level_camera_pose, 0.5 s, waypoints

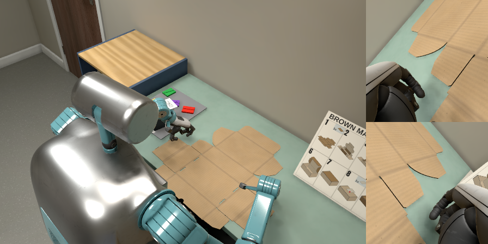R 309 1124 787, -6 100 -5, 54 7 84, 28, tips 16 17 106, 16 77 108, 6 44 74. L -9 1122 1126, -5 100 -5, -87 -7 -48, 27, tips 16 -18 107, 16 -76 108, 6 -44 75. Base. Camera 1146, 0 67 74, 100 0 0
R577781447494600495554507584028t500500500i500500500m500500500 L498781531495600495413493452027t500500500i500500500m500500500 B500500500

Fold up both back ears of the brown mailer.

R577781456497600503514497599028t500499500m500500499 L507780531504600497400504493027t501500499
